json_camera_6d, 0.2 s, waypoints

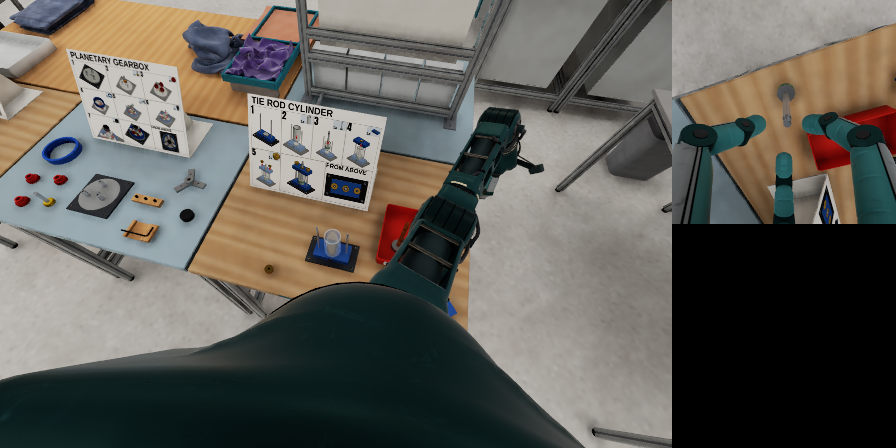R 386 -109 780, 0 50 87, -89 40 -23, 43, tips 0 -30 152, 26 15 152, -26 15 152. Base. Camera 1606, 0 -50 -87
{"arm": {"position": [0.386, -0.109, 0.780], "rotation": [0.462, 0.769, -0.441, -0.887, 0.403, -0.225], "gripper": 0.043, "thumb": [0.000, -0.030, 0.152], "index": [0.026, 0.015, 0.152], "middle": [-0.026, 0.015, 0.152]}, "base": [0.000, 0.000, 0.000]}

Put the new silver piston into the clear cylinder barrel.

{"arm": {"position": [0.384, -0.103, 0.786], "rotation": [0.462, 0.769, -0.441, -0.887, 0.404, -0.225], "gripper": 0.034, "thumb": [0.000, -0.026, 0.152], "index": [0.022, 0.013, 0.152], "middle": [-0.022, 0.013, 0.152]}, "base": [0.000, 0.000, 0.000]}
